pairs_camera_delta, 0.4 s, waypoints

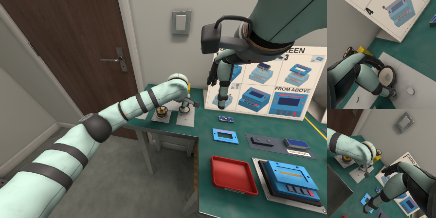R 126 -42 262, 3 74 67, 10 -67 74, 81, tips 13 -10 103, 18 89 104, 3 89 105. L 106 -3 551, 4 73 69, -44 63 -64, 62, tips 13 -2 104, 20 -77 106, 5 -76 105. Camera 390, -3 -74 -67

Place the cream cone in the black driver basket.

R: position x=+0 y=+0 z=+0 rotation rx=+0.0 ry=+0.0 rz=-0.1 | L: position x=+0 y=+0 z=+0 grip=-10 thumb thumb_x=+0 thumb_y=-5 thumb_z=+0 index index_x=+0 index_y=+4 index_z=+0 middle middle_x=+0 middle_y=+5 middle_z=+0
